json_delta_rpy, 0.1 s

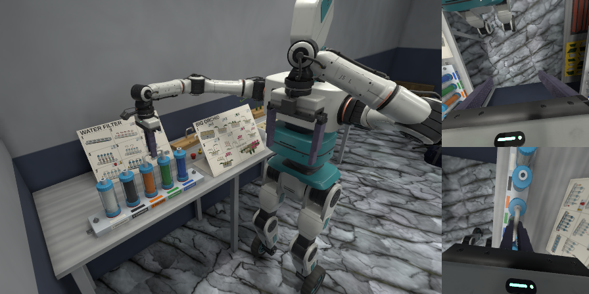R 586 -361 1028, 1 0 -100, 1 -100 0, 11. L 405 171 1186, 0 0 -100, 0 100 0, 128. Base. Camera 927 476 1516, -57 -66 -48, -75 66 -2

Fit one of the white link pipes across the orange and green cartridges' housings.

{"right": {"position": {"x": -0.3, "y": 0.3, "z": 2.0}, "grip": 0.28}}
